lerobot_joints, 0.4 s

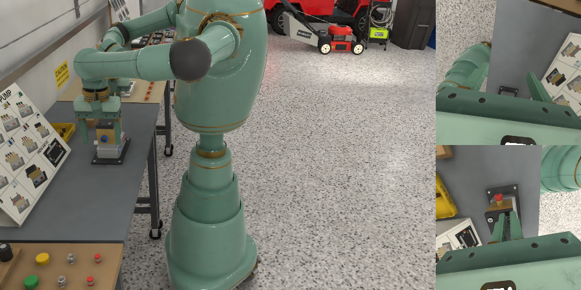R joints 72 20 -87 109 -148 113 149, 360 -34 1005, 0 0 -100, -99 15 0, 9. L joints 106 66 -114 115 -118 92 -81, 398 328 1070, 0 0 -100, 98 -21 0, 77. Torso joints 439. Base. Camera 331 1276 1567, -24 -84 -49, -97 25 4
{"right_j1.pos": 71.6, "right_j2.pos": 20.0, "right_j3.pos": -86.6, "right_j4.pos": 109.2, "right_j5.pos": -147.9, "right_j6.pos": 113.4, "right_j7.pos": 149.3, "right_grip.pos": 8, "left_j1.pos": 106.1, "left_j2.pos": 66.5, "left_j3.pos": -113.6, "left_j4.pos": 115.4, "left_j5.pos": -117.8, "left_j6.pos": 92.1, "left_j7.pos": -81.4, "left_grip.pos": 70, "t1.pos": 439.2, "forward.pos": 0.0, "left.pos": 0.0, "turn_left.pos": 0.0}

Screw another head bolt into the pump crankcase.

{"right_j1.pos": 71.5, "right_j2.pos": 19.7, "right_j3.pos": -86.6, "right_j4.pos": 109.0, "right_j5.pos": -148.2, "right_j6.pos": 113.9, "right_j7.pos": 150.6, "right_grip.pos": 22, "left_j1.pos": 106.1, "left_j2.pos": 66.5, "left_j3.pos": -113.6, "left_j4.pos": 115.4, "left_j5.pos": -117.9, "left_j6.pos": 92.1, "left_j7.pos": -81.5, "left_grip.pos": 70, "t1.pos": 439.2, "forward.pos": 0.0, "left.pos": 0.0, "turn_left.pos": 0.0}
